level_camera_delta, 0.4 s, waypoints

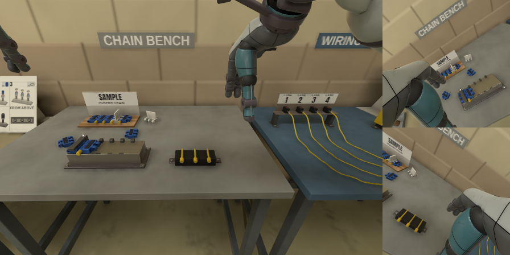R 112 137 372, 0 100 0, -3 0 100, 119, tips 21 -14 152, 30 130 154, 6 130 155. L -386 61 327, 0 100 0, 3 0 -100, 119, tips 21 14 152, 30 -130 154, 6 -130 154. Base. Camera 1248, 0 49 87, 100 0 0

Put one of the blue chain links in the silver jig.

R502498497500500500500t500500500 L502497496500500500500 B527514464
